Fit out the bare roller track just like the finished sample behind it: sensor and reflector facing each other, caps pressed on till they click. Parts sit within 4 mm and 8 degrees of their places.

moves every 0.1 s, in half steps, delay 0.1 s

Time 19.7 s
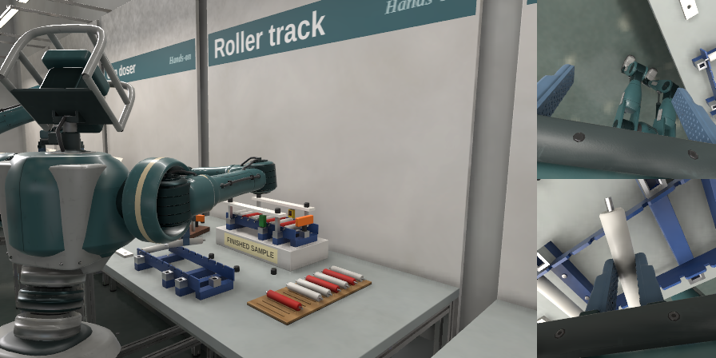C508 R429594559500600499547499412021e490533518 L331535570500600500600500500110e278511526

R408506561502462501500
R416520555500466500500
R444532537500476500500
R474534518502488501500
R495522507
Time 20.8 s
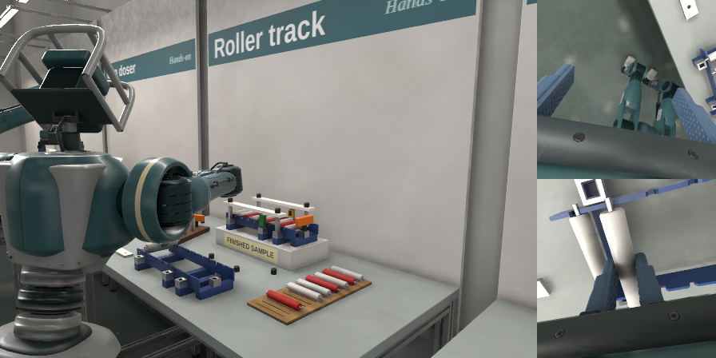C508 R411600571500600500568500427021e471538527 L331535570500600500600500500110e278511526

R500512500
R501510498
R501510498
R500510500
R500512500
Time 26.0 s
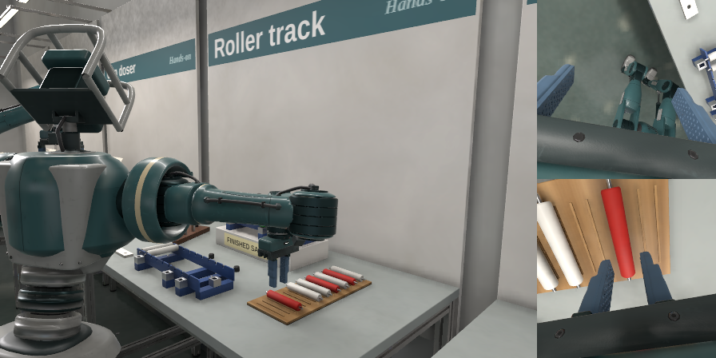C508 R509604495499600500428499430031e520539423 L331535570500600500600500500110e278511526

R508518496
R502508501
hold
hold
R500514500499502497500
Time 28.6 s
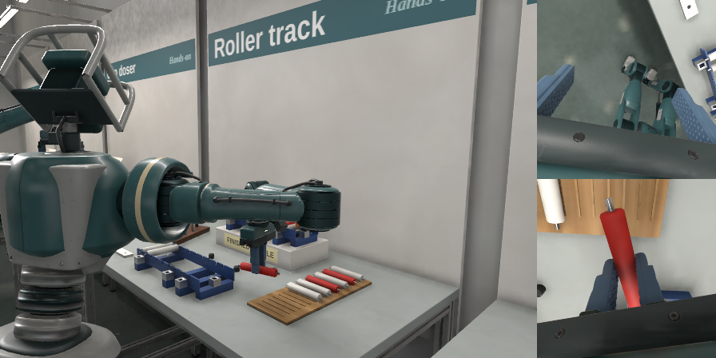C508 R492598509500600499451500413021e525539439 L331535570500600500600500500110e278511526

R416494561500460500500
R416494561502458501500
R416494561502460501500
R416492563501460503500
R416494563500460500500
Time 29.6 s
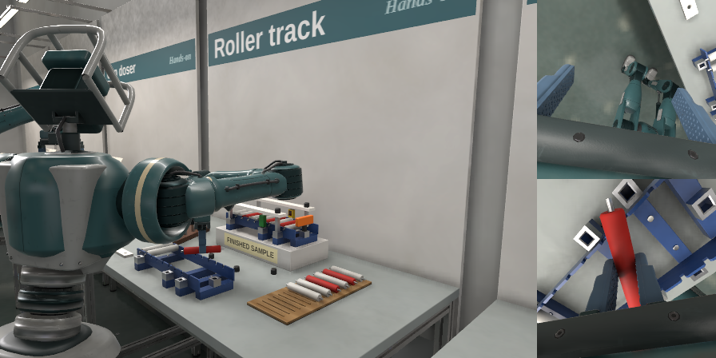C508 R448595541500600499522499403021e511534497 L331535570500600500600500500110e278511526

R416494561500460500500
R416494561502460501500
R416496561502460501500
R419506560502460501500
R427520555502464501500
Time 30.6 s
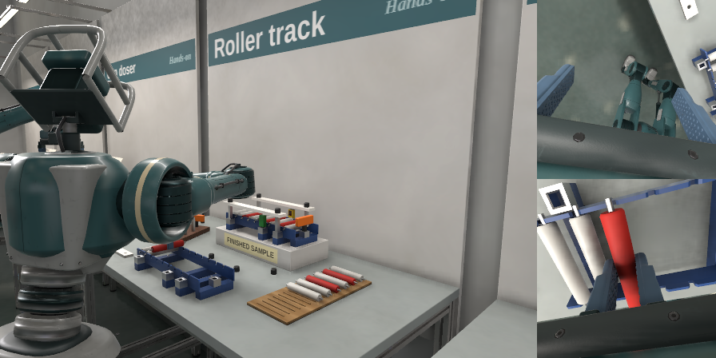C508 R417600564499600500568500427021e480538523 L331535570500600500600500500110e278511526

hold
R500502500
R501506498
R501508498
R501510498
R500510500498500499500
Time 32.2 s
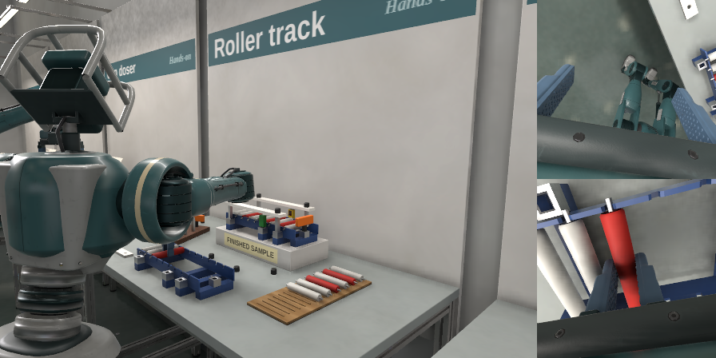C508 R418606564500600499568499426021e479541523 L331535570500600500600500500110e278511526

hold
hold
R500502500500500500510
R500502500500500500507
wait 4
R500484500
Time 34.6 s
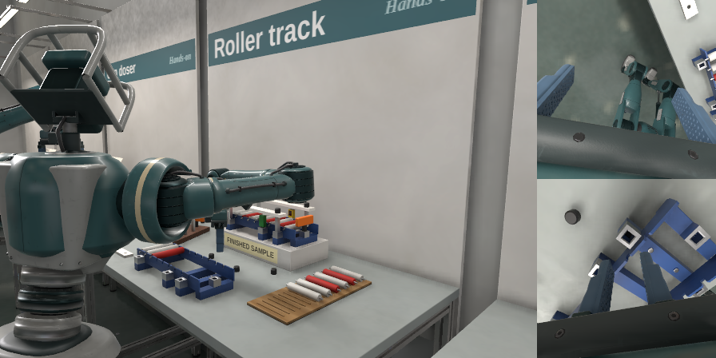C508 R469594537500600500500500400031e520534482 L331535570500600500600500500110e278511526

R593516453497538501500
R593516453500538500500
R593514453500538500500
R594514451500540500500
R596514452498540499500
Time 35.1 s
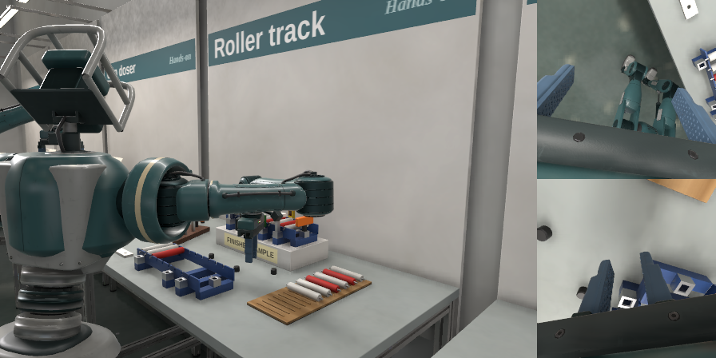C508 R491597526499600500469500405031e525537462 L331535570500600500600500500110e278511526

R596516452498538499500
R593514453500538500500
R593514453501538498500
R591516454501538498500
R583520458498534499500
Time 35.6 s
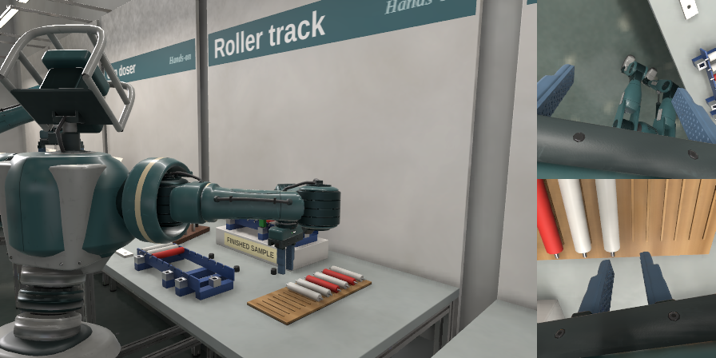C508 R518602512499600500435500424031e524539438 L331535570500600500600500500110e278511526

R557524472498524499500
R528526487500512500500
R508520496
hold
hold
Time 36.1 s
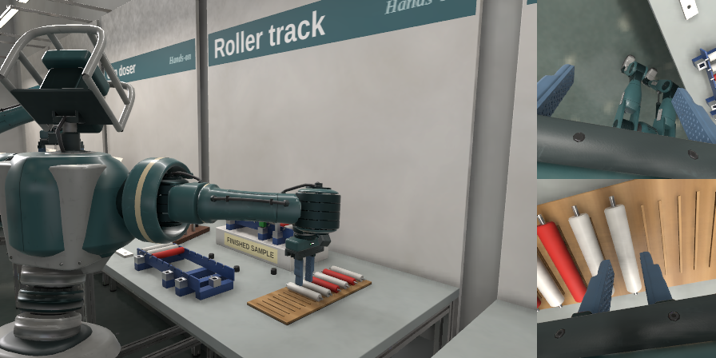C508 R525607508499600500427499432031e524539434 L331535570500600500600500500110e278511526

hold
R499514502
R499528502499502497500
R500536500
R500534500
R502522501
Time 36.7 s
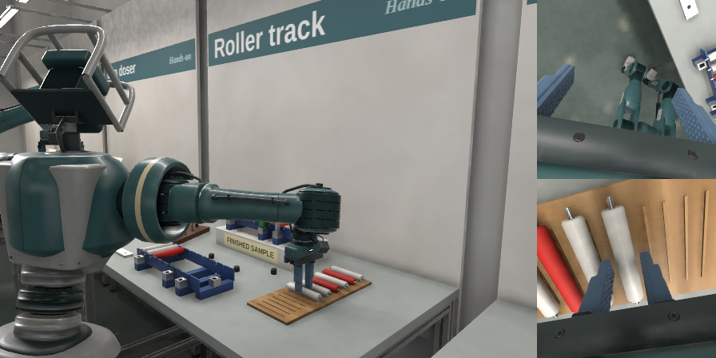C508 R525612508500600499427499432031e524540435 L331535570500600500600500500110e278511526

R500508500
hold
R498500499500500500469
R500500500
hold
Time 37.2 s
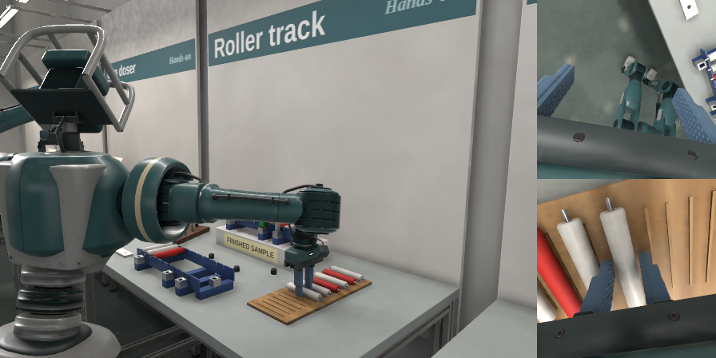C508 R525614508500600499426500432022e524540436 L331535570500600500600500500110e278511526

hold
hold
hold
R497484501502498501500
R492464504502496501500
R474440512500488500500
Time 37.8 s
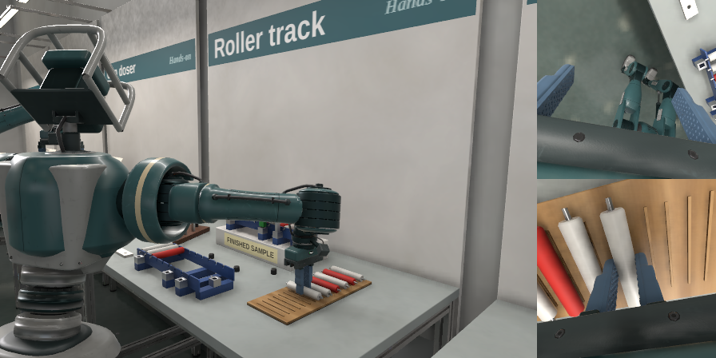C508 R525612508500600500427500432021e524540436 L331535570500600500600500500110e278511526

R454430522498480499500
R431442533500470500500
R416464538500464500500e510492548
R410482542500460500500e507490562 Le499496497
R410492544499460502500e506490572 Le499506502
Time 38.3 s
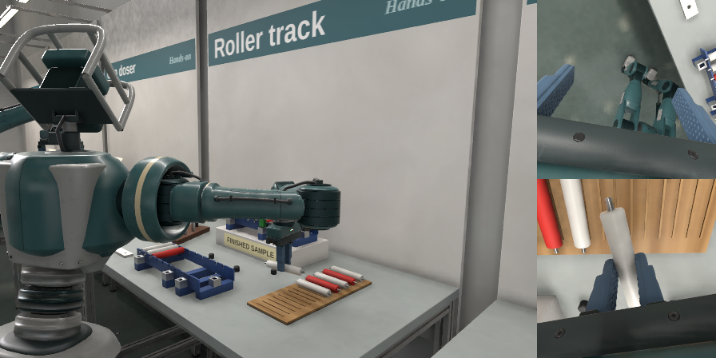C508 R509599516500600500445500416021e525539441 L331535570500600500600500500110e278511526

R410496542499460502500
R410496542499460502500
R410498542500460500500
R410498542500462500500
R410498542500460500500
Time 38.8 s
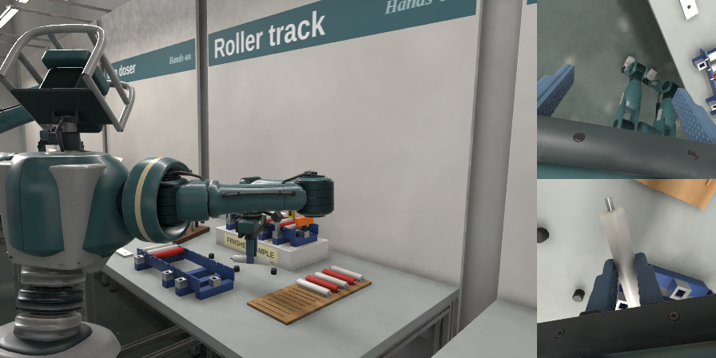C508 R484598528500600499482499402021e525537466 L331535570500600500600500500110e278511526

R410496542499460502500e476492589
R410496544501460503500e470492589
R410496544502462501500e464494589
R410498542500462500500e455496590
R410498542500460500500e453496583
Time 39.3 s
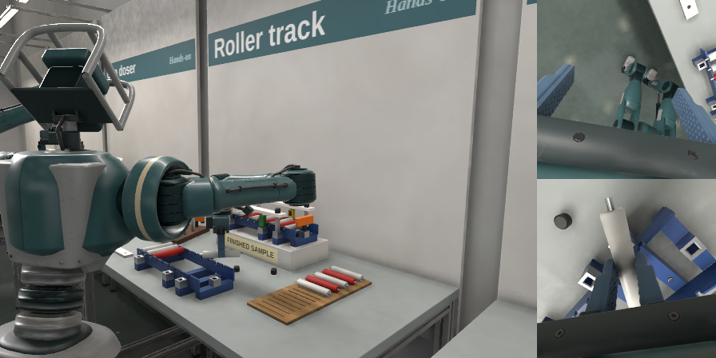C508 R463597538500600499514499401021e518536485 L331535570500600500600500500110e278511526

R410496542502460501500e443498582
R410496542502460501500e441500576
R410496542500460500500e436500573
R410498542499460502500e428498570
R413502541502462501500
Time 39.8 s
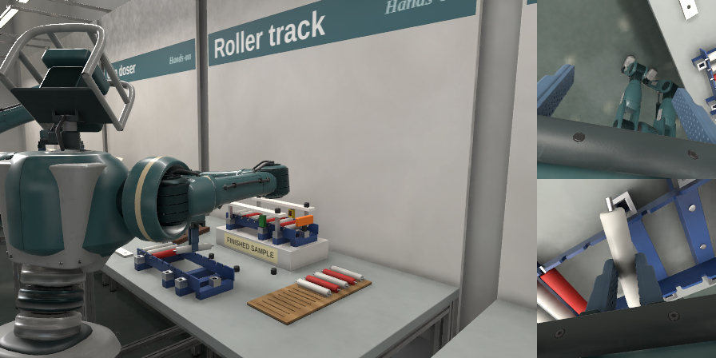C508 R439597550500600499549499413021e503535507 L331535570500600500600500500110e278511526

R418504539502466501500
R441514528502474501500
R464520517500484500500
R487516506
hold
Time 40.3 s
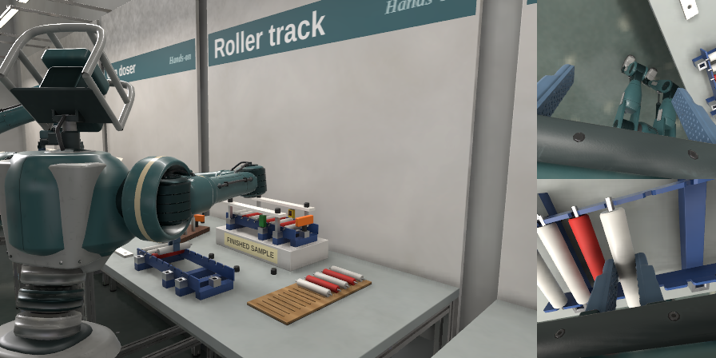C508 R424600557500600499568499427021e488537519 L331535570500600500600500500110e278511526

hold
R500498500
R500500500
R500502500
R500508500502498501500
R500510500
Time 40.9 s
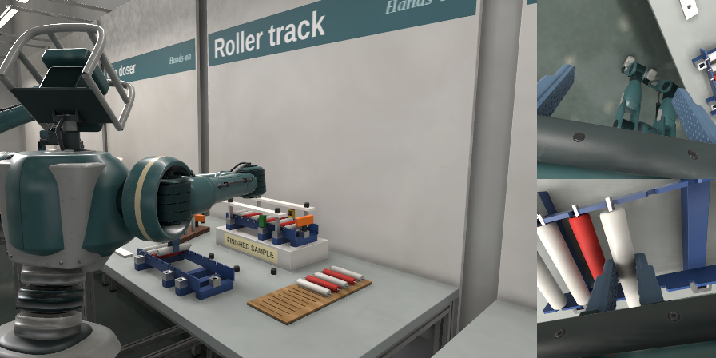C508 R424601557500600500568500427021e488537519 L331535570500600500600500500110e278511526

R502510501
R502510501
R500510500
R500510500
R500510500
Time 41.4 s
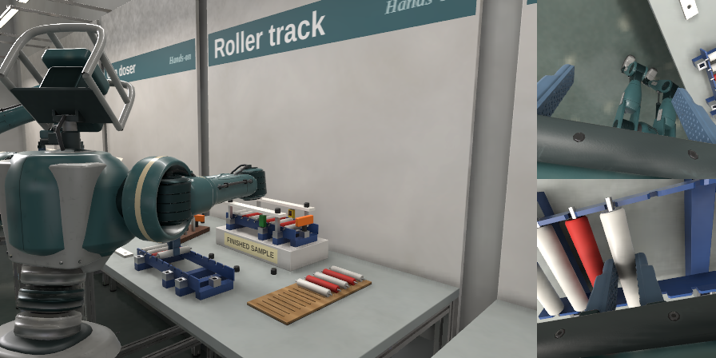C508 R424603557500600500568500427021e488539519 L331535570500600500600500500110e278511526

R500510500
R500510500
R500510500
R500508500
R500506500
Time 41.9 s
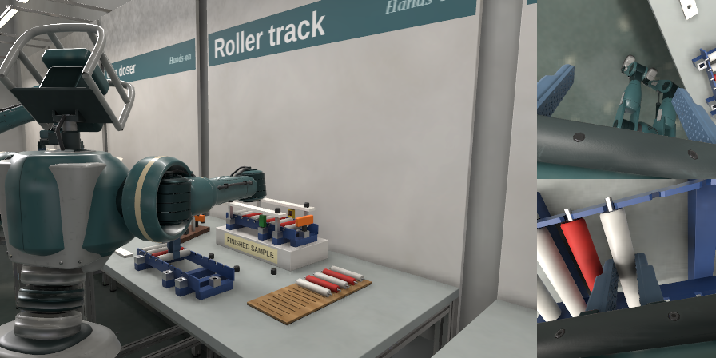C508 R424606557500600500568500427021e488540519 L331535570500600500600500500110e278511526

hold
hold
R500502500500500500510
R500502500500500500507
hold
hold
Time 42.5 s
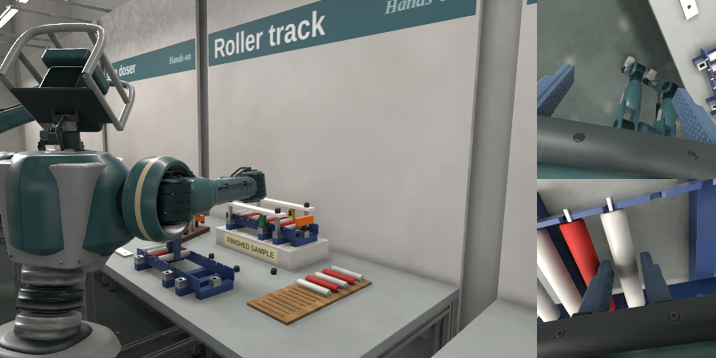C508 R424606557500600500568500427031e488540519 L331535570500600500600500500110e278511526

hold
hold
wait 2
R500482500
R500462500
R501430498500502500500
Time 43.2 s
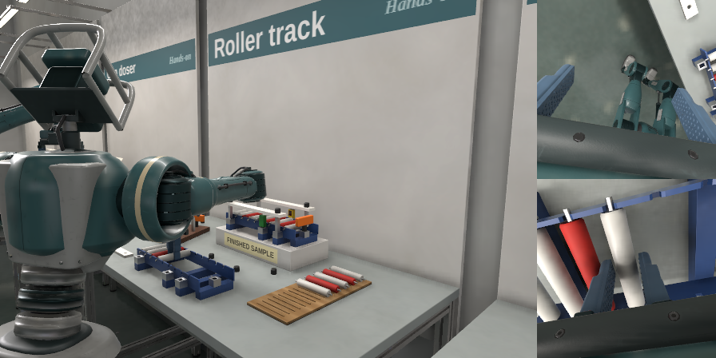C508 R424605557500600500568500427028e488540519 L331535570500600500600500500110e278511526

R508412496500504500500
R537426486500516500500
R569456474498528499503
R591486465497536501500
R596504464499540502500
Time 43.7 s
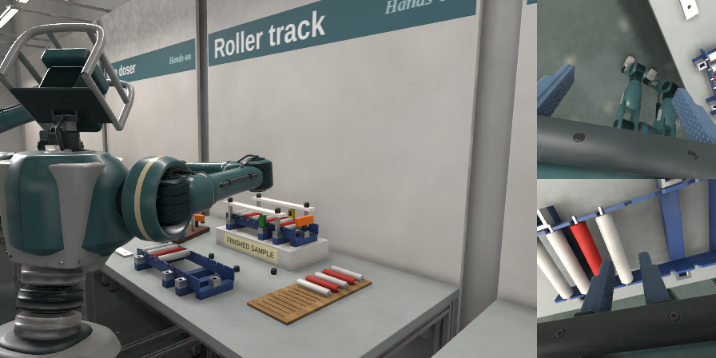C508 R434588553500600500557500418031e499531511 L331535570500600500600500500110e278511526

R594516464500540500500
R594516464498540499500
R596516464498540499500e557502425
R596516464500540500500
R594514464500538500500
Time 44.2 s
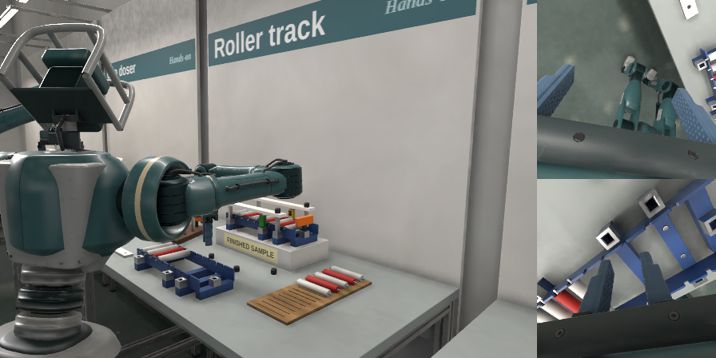C508 R458591544499600500524500403031e515533491 L331535570500600500600500500110e278512526

R594514464498538499500
R596516464498538499500
R596516464500540500500
R594514464500540500500
R594514464498538499500
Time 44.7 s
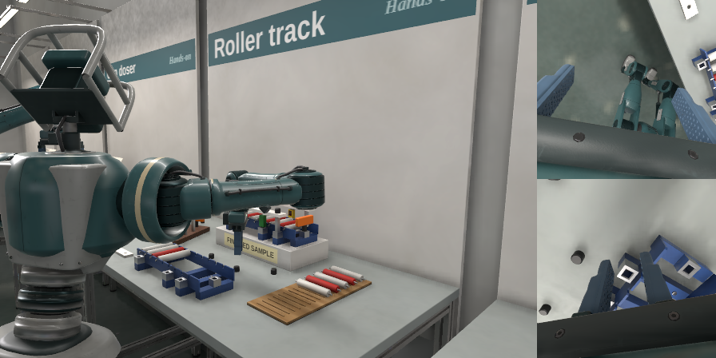C508 R483595534499600500489500401031e524536469 L331535570500600500600500500110e278511526

R596516464498538499500
R595516466501540498500
R596514464501540498500
R596514464498538499500
R596514464498538499500
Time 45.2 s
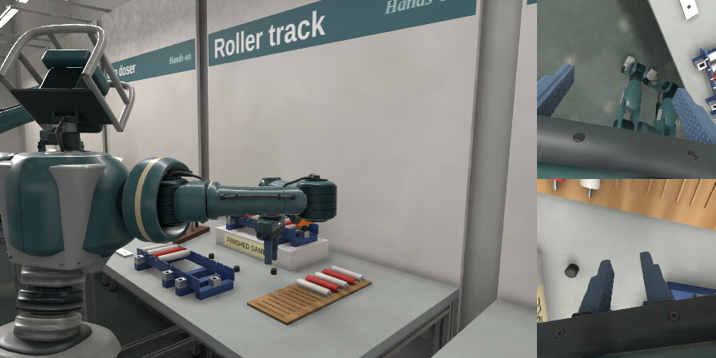C508 R508599524499600500455500411031e526538451 L331535570500600500600500500110e278511526

R593514465500538500500
R593516465500538500500
R585518469500536500500
R557524478501524498500
R527528490501512498500
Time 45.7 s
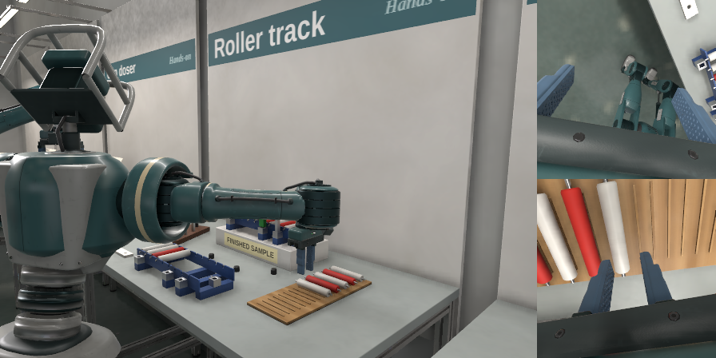C508 R529603516499600499430499428031e525539442 L331535570500600500600500500110e278511526

R507520498
hold
hold
hold
hold
R500514500
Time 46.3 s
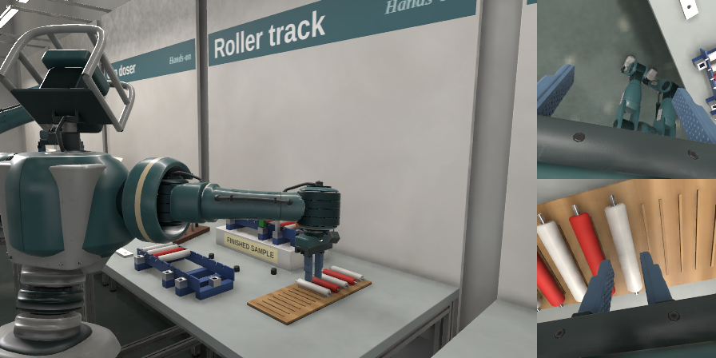C508 R533607515500600500427500432031e525540441 L331535570500600500600500500110e278511526

R501530498
R501538498
R500534500
R500520500
R500508500
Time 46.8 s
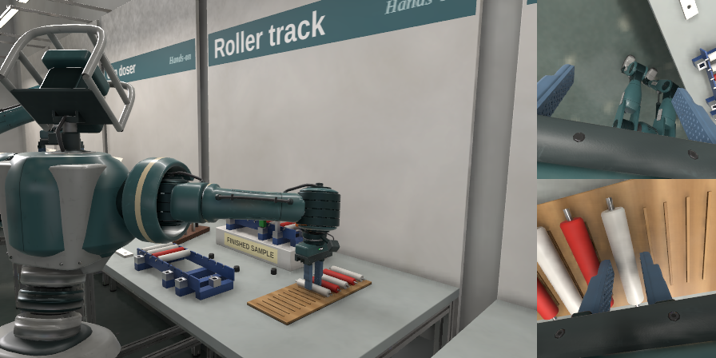C508 R533613515499600500427499432031e525540442 L331535570500600500600500500110e278511526

hold
R500500500498500499469
hold
R500500500500500500500
R500500500
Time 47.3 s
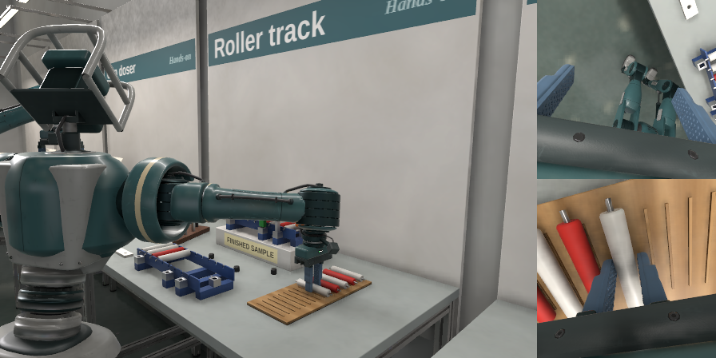C508 R533614515500600499427499432022e525541443 L331535570500600500600500500110e278511526

hold
hold
R497484501
R493464502500498500500
R474440508500488500500
R452430517500478500500
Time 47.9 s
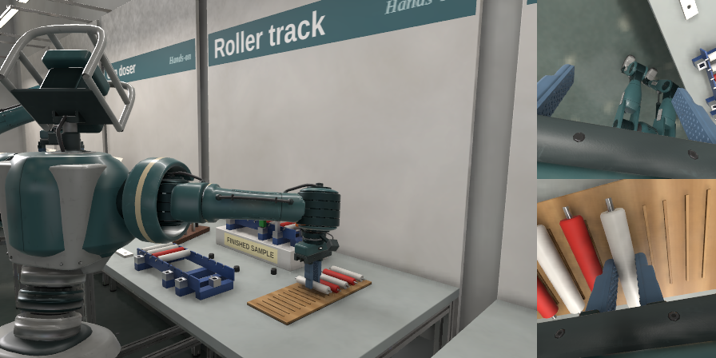C508 R532611515500600499427499432021e525540442 L331535570500600500600500500110e278511526

R429440526500470500500e502486518 Le500500500
R415464529500464500500e504486531
R411482530500460500500
R411494530499460502500
R410498531499460502500
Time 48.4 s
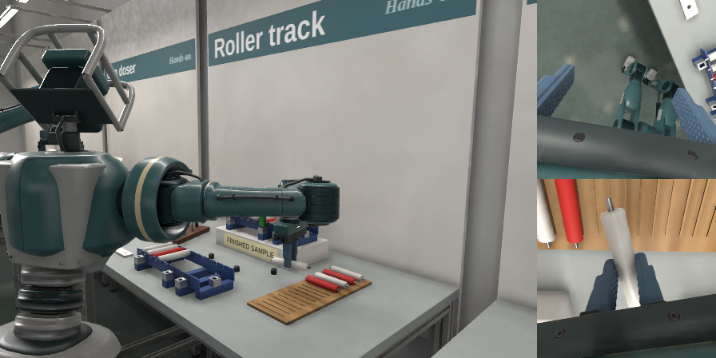C508 R514599521500600500448500414021e526538448 L331535570500600500600500500110e278511526

R408496531500460500500
R408496531500460500500
R409496529499460502500e491492567
R411498530499462502500
R410496531502462501500
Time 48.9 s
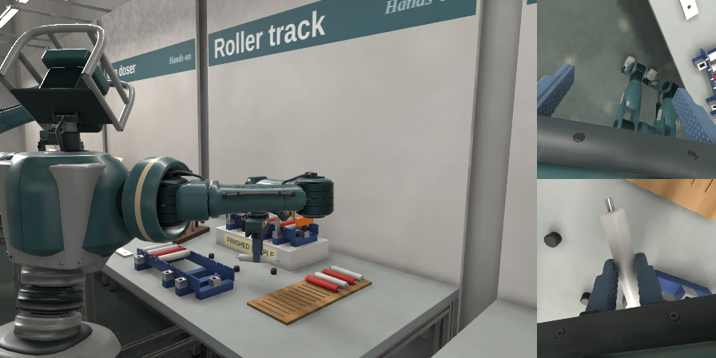C508 R491598529500600499482499402021e525537463 L331535570500600500600500500110e278511526

R410498531500460500500
R410498531500460500500
R410496531499460502500
R409496529501460503500e464492576
R411496530502460501500
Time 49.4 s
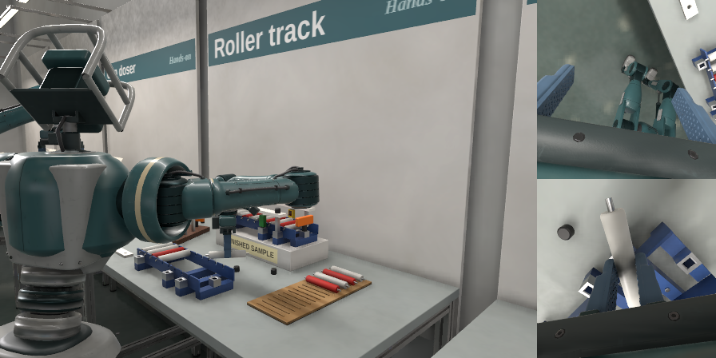C508 R467597538500600499518499402021e519536484 L331535570500600500600500500110e278511526

R411496530500462500500
R410496531500462500500
R410498531502460501500
R413500530502460501500
R418506528500464500500
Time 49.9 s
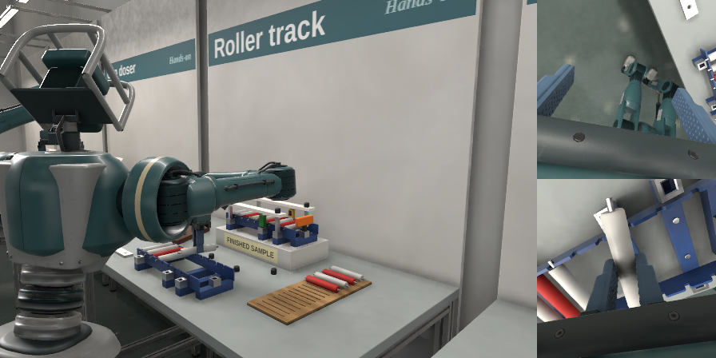C508 R442597546500600499555500416021e502536508 L331535570500600500600500500110e278511526

R440514519500474500500
R464520511501484503500
R485514505501494503500
hold
hold
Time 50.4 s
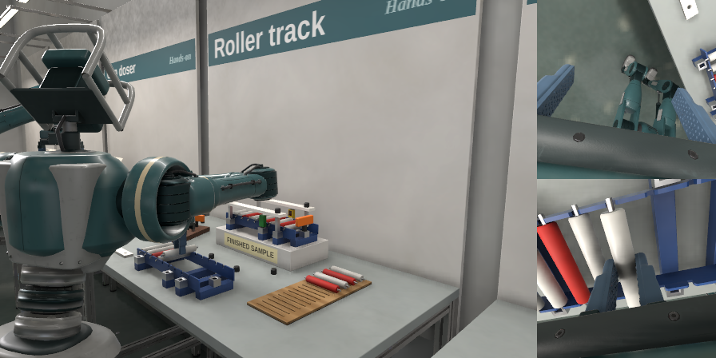C508 R430600550499600499568500427021e495538514 L331535570500600500600500500110e278511526

hold
R503502499
R503506499501500498500
R501510498
R500512500
R500512500
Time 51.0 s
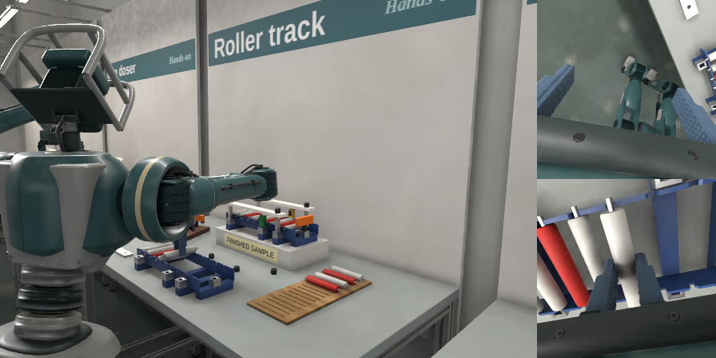C508 R430601550500600500568500427021e495538514 L331535570500600500600500500110e278511526

R500510500
R500510500
R500510500
R500510500
R500510500e497496503
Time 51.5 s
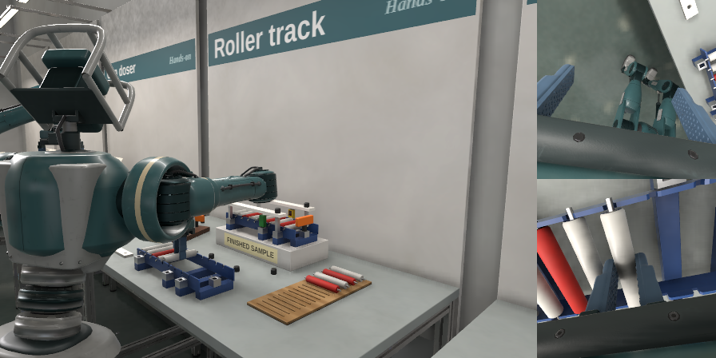C508 R431604550500600500568500427021e495540514 L331535570500600500600500500110e278511526

R500510500e497498501
R500510500
R500506500
R500504500
hold
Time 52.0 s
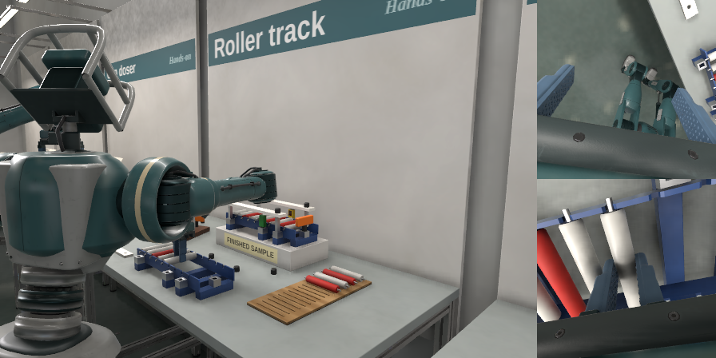C508 R430606550500600500568500427021e495540514 L331535570500600500600500500110e278511526

hold
R500500500
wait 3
R500500500500500500510
R500500500500500500507
hold
hold
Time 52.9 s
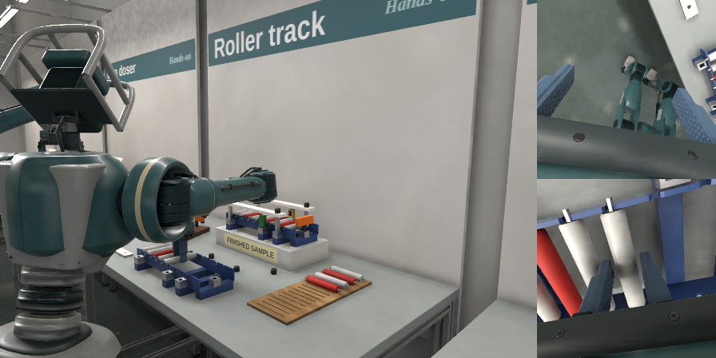C508 R431606550500600500568500427028e495540514 L331535570500600500600500500110e278511526

hold
hold
R500484500
R500464500
R503434499
R508416496500504500500
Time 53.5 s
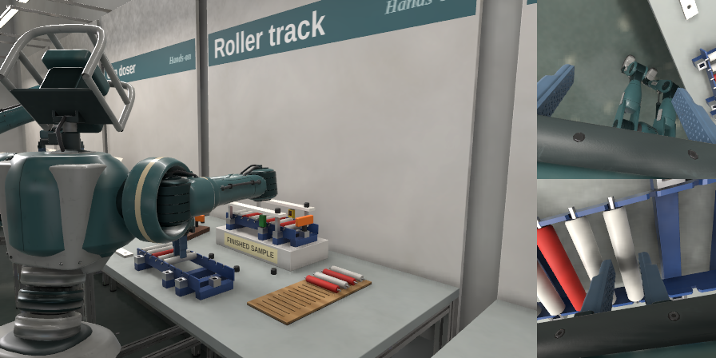C508 R431601550500600500568500427028e495538514 L331535570500600500600500500110e278511526

R538426490500516500500
R570456483498528499503
R591486477498536499500
R596504475500540500500
R596514475500540500500
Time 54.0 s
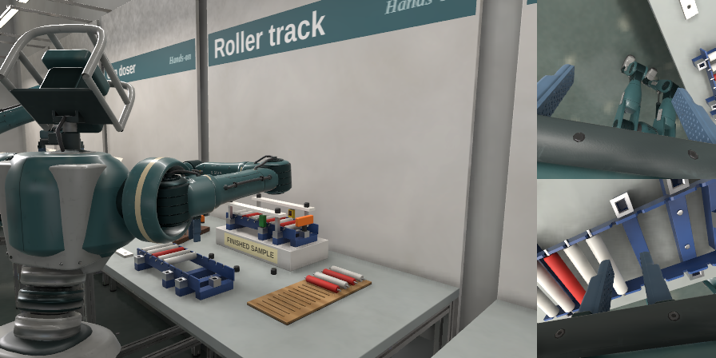C508 R445588546500600500551500414031e505531505 L331535570500600500600500500110e278511526

R596516475500540500500
R594516476500538500500e545506427
R594516476500538500500e543504422
R595514477500540500500e536504424
R596514475498540499500
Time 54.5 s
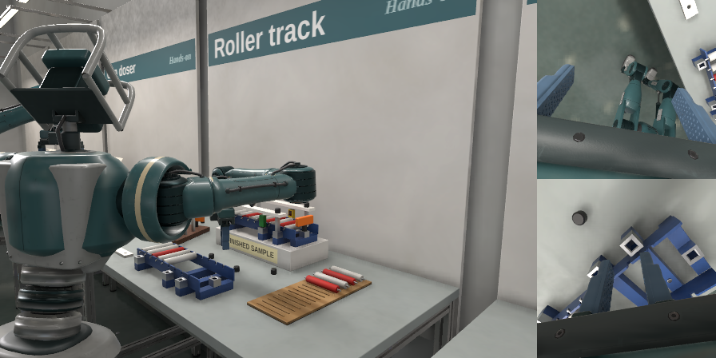C508 R470592540500600500518500402031e518534485 L331535570500600500600500500110e278511526

R595516477498538499500
R595516477500538500500
R595516477500540500500
R596514475500540500500
R594514474500540500500
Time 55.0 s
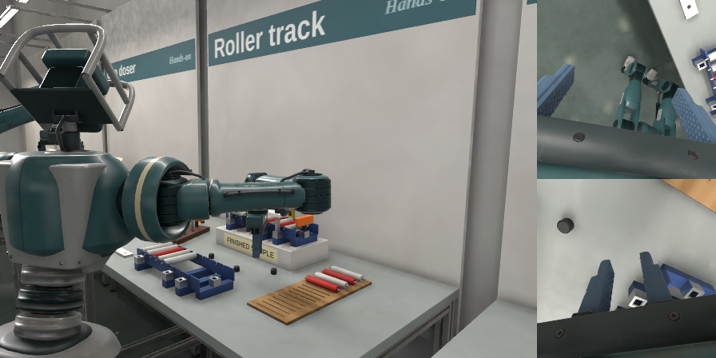C508 R498597533499600500479499402031e525537463 L331535570500600500600500500110e278511526

R594514476500538500500
R595516477498538499500
R595516477498538499500
R595514477501540498500
R594514476501540498500
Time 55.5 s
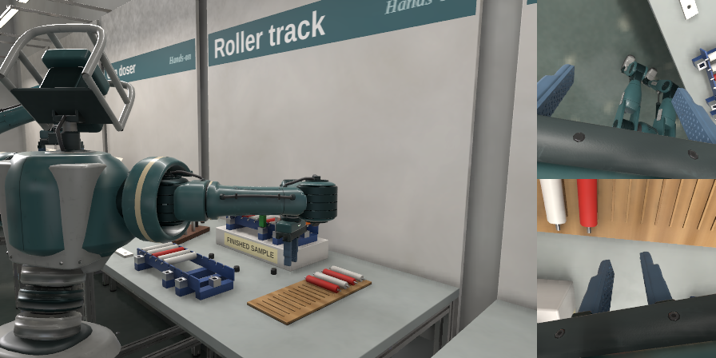C508 R520600527499600499449499414031e526538454 L331535570500600500600500500110e278511526

R594516476501538498500
R586518480500534500500
R559524485500524500500
R528528493
R507520498
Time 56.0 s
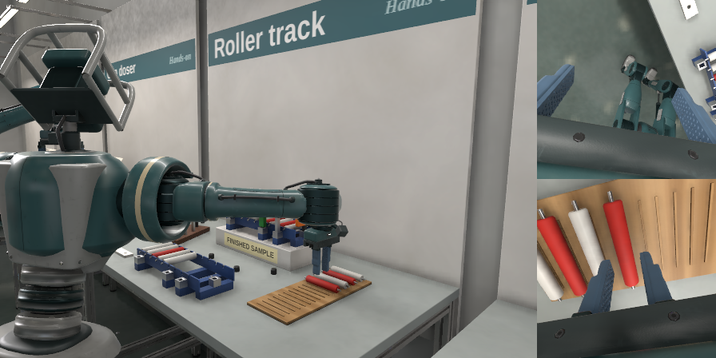C508 R540605521499600500427499432031e526539449 L331535570500600500600500500110e278511526

R500508500501500498500
hold
hold
R502514501
R501528503
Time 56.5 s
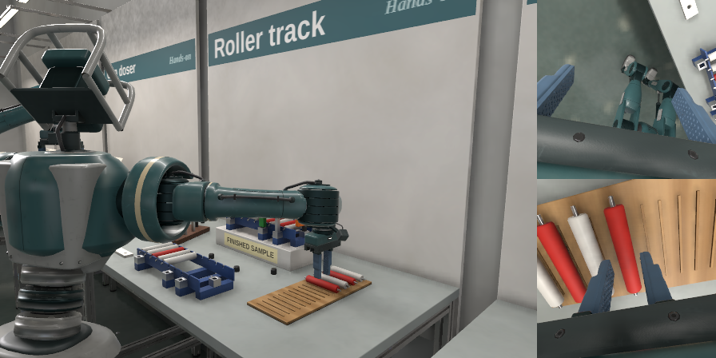C508 R540608521500600500427500432031e526540449 L331535570500600500600500500110e278511526

R499536502e502500511
R500532500
R500520500500502500500
hold
hold
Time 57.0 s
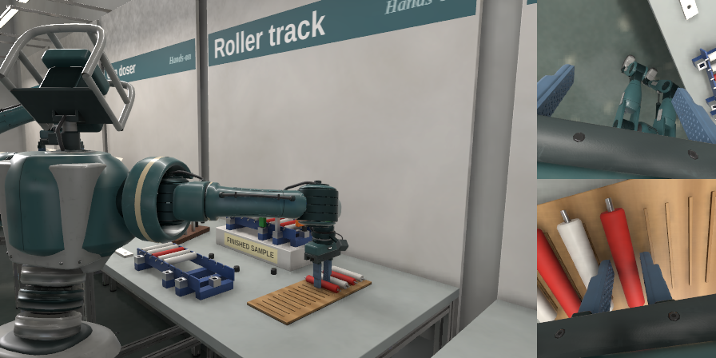C508 R540615521500600499426499433031e526540451 L331535570500600500600500500110e278511526

R500498500500500500469
hold
hold
hold
hold
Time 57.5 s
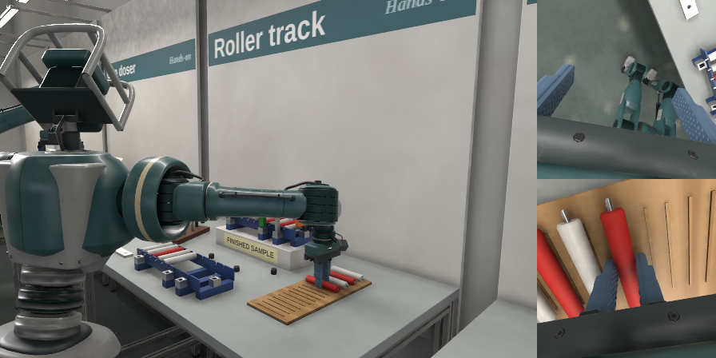C508 R540614521500600499426499433021e526540451 L331535570500600500600500500110e278511526

hold
R496486501500498500500
R489470502500494500500
R461456507500482500500
R434454512500470500500
R415462516500464500500
R410476519499462502500
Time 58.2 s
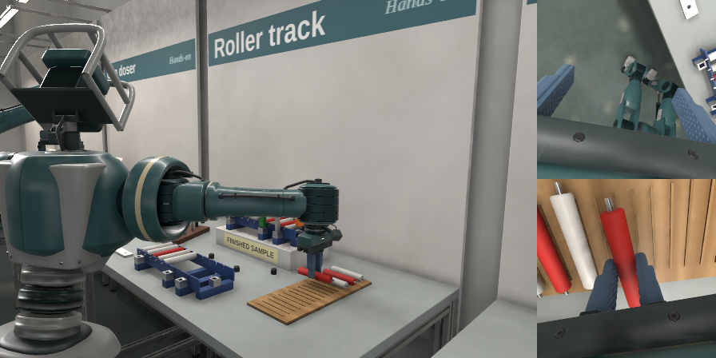C508 R530606523500600500438500422021e526539450 L331535570500600500600500500110e278511526

R410484519499460502500
R408484518500460500500
R408484518500460500500e498492535 Le500502500
R408484518499462502500e498490542
R410484519499462502500e496494545
